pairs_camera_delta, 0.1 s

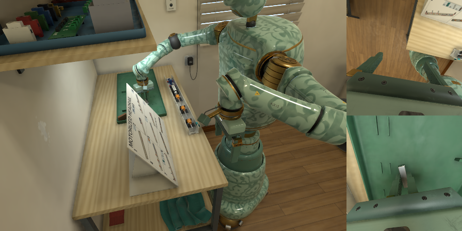R -169 -91 1299, 5 79 61, -87 33 -35, 15. L 165 91 662, 6 79 61, -20 -58 79, 110. Base. Camera 735, -6 -79 -61

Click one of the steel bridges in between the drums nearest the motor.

R: position x=+0 y=-21 z=-16 rotation rx=+0.0 ry=-0.6 rz=-0.5 grip=-15
